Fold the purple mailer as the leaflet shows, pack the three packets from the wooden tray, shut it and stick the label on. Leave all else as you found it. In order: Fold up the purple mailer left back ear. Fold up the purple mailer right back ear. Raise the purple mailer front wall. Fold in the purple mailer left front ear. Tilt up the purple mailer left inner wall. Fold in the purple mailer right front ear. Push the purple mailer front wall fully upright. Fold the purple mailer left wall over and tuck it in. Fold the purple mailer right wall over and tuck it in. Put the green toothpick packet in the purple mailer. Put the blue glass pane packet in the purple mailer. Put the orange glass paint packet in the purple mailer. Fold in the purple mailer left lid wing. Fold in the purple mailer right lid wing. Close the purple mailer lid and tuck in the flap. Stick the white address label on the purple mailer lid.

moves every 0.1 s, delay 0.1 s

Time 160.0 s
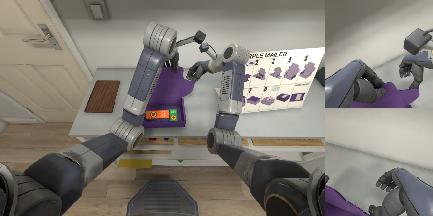C556 R538622371448584487502517599047t515517624i521578626m504578625r487579622l473580610e556619289 L518597364524597507503507400000t515463625i521450626m504448624r487448622l472448610e474609295 E500555

R497499480507509511500t500498500 Li499513493l501503499
R493499483507508511500t499497500
R487500485508505511500t500496500 Li502514493l502504499
R481501486509503511500t500495500 Lt506466482i502516492
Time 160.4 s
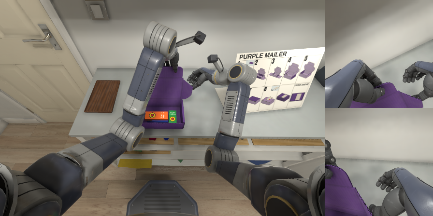C556 R537621363435576503514507599045t515518624i521578626m504578625r487579622l473580610e554628275 L518597364523597507502507400000t514461625i517449625m504448624r487448621l471447610e474609295 E500555

R478502490507505509500
R475504496504508508500t502494500
R476505503502506506500t502494501
R481505507501502504500
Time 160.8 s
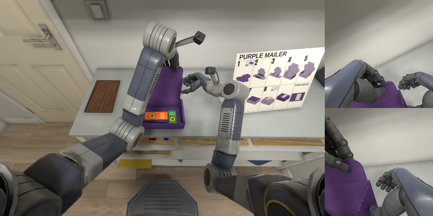C556 R528621360426565516521500598048t513515624i521578626m504578625r487579622l473580610e552633262 L517597364523597507502507400000t516461624i526449625m504448624r487448621l473448610e474609295 E500555

R489503506t503498501
R495501502500501501500t503500500
Rt502501500
Rt502502500
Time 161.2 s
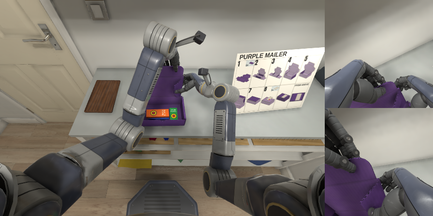C556 R523623363423562518524500597052t515511625i521578626m504578625r487579622l473580610e551633261 L517597364523597507502507400000t517461625i526449625m504448624r487448621l474448610e474609295 E500555

Rt502503500
R499500499500499500500t501500500i500494500m500495500r500495500l500497500 Lt502466483i493517492m501506497r501504498
R499501499500497501500 L500500500
R499501500501495501500t500499500i500494500m500495500r500495500l500497500
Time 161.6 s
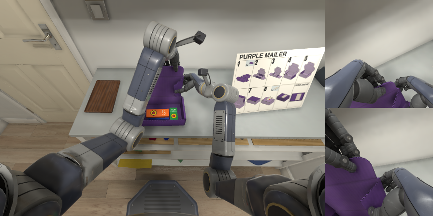C556 R523623363423562518523500597049t515513625i521577626m504577625r487578622l473580610e551633261 L518597364523597507502507400000t516461624i525449625m504448624r487448621l473448610e474609295 E500555

R498502500501495501500i500494500m500495500r500495500l500497500 L500499500
R498503499500495501500i500494500m500495500r500495500l500497500 L500499501501500500500
R498502499500495501500i500494500m500495500r500495500l500496500
R498502500500496501500i500494500m500495500r500495500l500496500 L499500500501499500500
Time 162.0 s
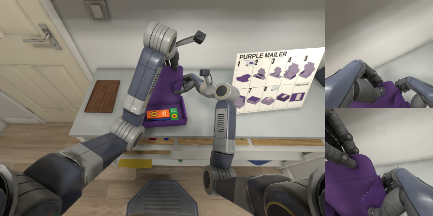C556 R522624362421560512516500599042t515512625i521568626m504570625r487571622l473575610e551633263 L518597365524597508502508400000t515460624i521447626m504448624r487449621l473449610e474609295 E500555

R498502500500496501500i500494500m500495500r500495500l500496500 L499500500
R498502499500495501500i500493500m500495500r500495500l500496500 L500499500501500500500
R498502499500495501500i500493500m500495500r500495500l500495500 L500499501
R498502499501495501500i500493500m500495500r500495500l500495500
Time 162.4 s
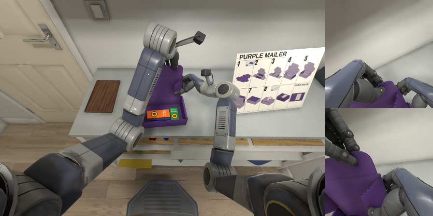C556 R521625362419559506508500600036t515512625i521561626m504564625r487564622l473571610e552632265 L518597365524597509502509400000t515460624i521447626m504448624r487449621l473449610e474609295 E500555

R498502499501495501500i500498499m500494500r500495500l500495500 L499500500501499500500
R498503499500496501500m500494500r500495500l500494500 L500500500
R498503499500496500500t500505500i500497499m500499500r500494500l500494500 L500499501501500500500
R498503498500496500500t501518498i499489497m501498498r500498499l500489500 L500500499505500500500
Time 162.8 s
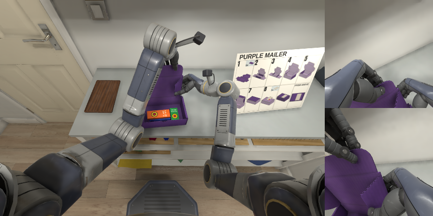C556 R521625362418557501501500600032t515511625i521558626m504558626r487559622l473564610e552632267 L517597366524597510503510400000t515460624i521447626m504448624r487449621l472449610e474609295 E500555

R498502498t502531494i499482494m501494496r501496498 L500501495513500500500
Rt502536490i498478491m501491495r501494498 L500501491518500501500
Rt502524492i498481491m500494497r500497499 L500501491519499501500t502468484i499521490m500507496r501502500l501502499
Rt501519494i497479491m500493499r500498499l500495500 L500502490519499500500
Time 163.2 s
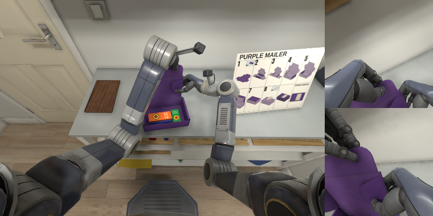C556 R521626362418557498498500600004t516532622i522550624m505552622r488554621l472553610e552631267 L518597365523594525502525403000t516459624i521446626m504448624r488450620l473450609e471615290 E500555

Rt501520493i496477490m500492499r500499500 L500504489519500500500
Rt502522492i496476489m500490498 L500506487519500501500
Rt503525490m501489496 L500509487519500501500
Rt503527490r500499500 L499512487519499501500t501470485i501524489m502508496r500502499
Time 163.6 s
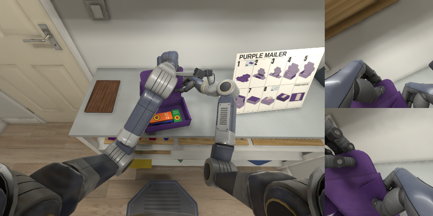C556 R521626363418557498498500600002t515531623i521548625m504549624r488552620l472549610e552631268 L518597361523583551502552414000t516458624i519444626m503448624r488450621l473450609e464626278 E500555

L498516487518499500500
Rt503528489i497480489r500499500 L498520488518499500500
L497524490518499501500t503470484i500522490m500507497r500503499l500501500
L496528493517499501500
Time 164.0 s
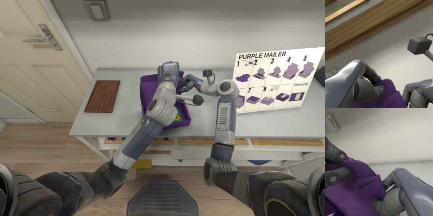C556 R521626363418557498498500600002t515530623i521547624m508548624r488551620l472549610e552631269 L518599356523565573502574433000t516456623i519444627m505446625r488449621l473449609e457633263 E500555

Ri497480490m497490494r500498499 L496531496516498500500
Ri497479489m497489493 L496532499516498500500
L497532501516499501500
L498525502511500500500t503469483i496518492r501508497l500503499
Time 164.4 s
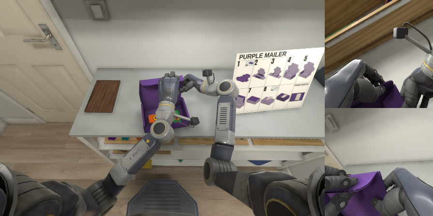C556 R520626363418557498498500600002t516532623i521549625m507548624r488549620l472549610e552631268 L518607354521543588501590456000t517458624i523446626m505445625r487445623l473448610e451636249 E500555

L499508501500500499500
L499494500490500499500
L499487500486500499500i492515493
L499484501485500499500
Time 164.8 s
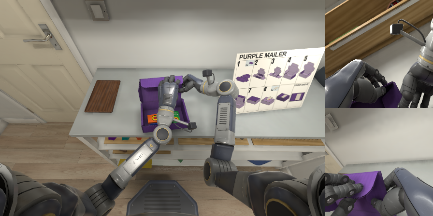C556 R520627363418557498497500600001t517531623i521549625m505547624r488549620l472549610e552631268 L518608354521538590501592461000t517460625i528449625m505446625r487446623l473449610e451636248 E500555

L500484502486500499500t503466482m499505497
L500487502489500499500
Rt502526490m500489493 L500493501494500500500t503466482i491516492l501501499
hold
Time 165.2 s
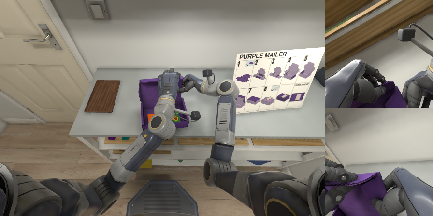C556 R521626362418557498498500600001t516531623i521548625m505547624r488549620l472549610e552631268 L518603354522554581502583444000t518460624i528448625m504447624r487448622l473450609e454635254 E500555

Ri497480490m500488493 Li491518491
hold
L500500499500500500500
hold
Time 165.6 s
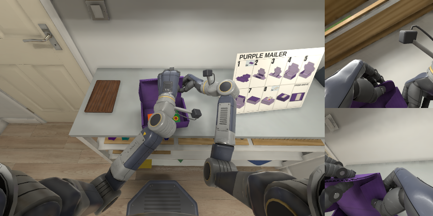C556 R521626362418557498498500600002t516531623i522548625m505547624r488549620l472549610e552631268 L518602354522556580501582443000t517458624i523446626m504446624r487448622l473449609e454635255 E500555

Lt504467482i498519492m501506497r502506497l502501499
Rt501516495i498489495m500492495 L499500499t502479491i499512496m501504499r501504498l501501500
R500500498t500503499i500498499m500499499 L498498497t500497499i500502499m500501500r500501500l500501500
R501500497t500499500i500501500m500501500r500501500l500501500 L498496496t500502500i500499500m500499500r500499500l500499500
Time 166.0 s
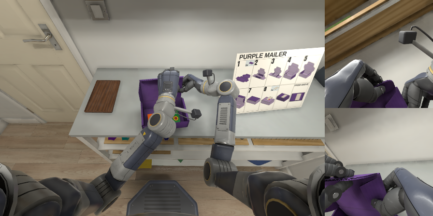C556 R521626362418557498498500600002t516531623i522548625m505547624r488549620l472549610e552631268 L518602354522556580501582443000t517458624i521445626m504446625r487447622l473448609e454635255 E500555

Rt500498500i500502501m500502500r500503500l500503500 L498494495t500503500i500498500m499498500r500498500l499498500
R506500497t500497500i500503501m500503500r500504500l499504500 L497493494498499500500t499503500i500497500m500496500r500496500l500497500
R517499496t499495500i500508501m500507500r500509501l499507500 L497492492491496500500t499506500i500494499m500494500r500493499l500492500
R529498497t499488500i501521501m500520501r500517502l499519501 L498492490486494501500t498514500i500487499m500488500r500483499l500482500
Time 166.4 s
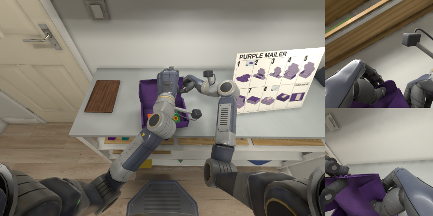C556 R522626361418557498497500600009t516527624i522551626m505550625r488552619l472551610e552632267 L517600352521557579501581441003t517461624i522443626m503444625r487445623l472446610e454635255 E500555

R539497499t499484500i501525498m499526500l500520500 L499492489484494503500t498519500i499485499m500482500r500480500l500479500
R541495497500500498500t499488500i499517499m499517500r500510501 L498492490484494503500i500486500m500486500r501486500e518489531
R535493490502499494500t500498500i498506499r500509500l501508499 L497493491483494503500i500492500r501493500l500491499
R526491483504499490500t500505500l501505499 L496493493483494503500
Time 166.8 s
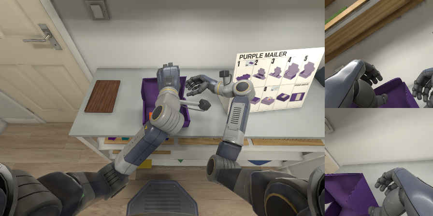C556 R537625361419558499498500600048t515512624i523575625m504575625r488568622l472571610e555631270 L516597348513574566505566425037t515479624i521427625m503426625r487425622l473425610e461632265 E500555

R518490477504499487500t500508500m500499500 L496493495483494502500t500502500
R514489474505499484500i500499500 L494493500483495502500t500501500
R513490474505499484500l500501500 L491494508483497501500
R513490474505499484500 L490494514483499500500
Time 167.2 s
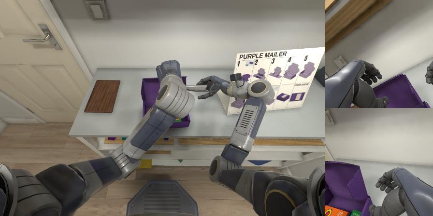C556 R547622352431573502496494600041t515518624i521574625m504574625r488575621l472576609e558632268 L514595346505589546510545411043t515482624i521424625m504424625r488423622l472421609e471624278 E500555

R513490473505499484500 L489494519482500500500
R513490473505499484500 L489494521482500500500
R513490473505499485500 L488495521483499499500
R513491474504499485500 L489498519485499499500
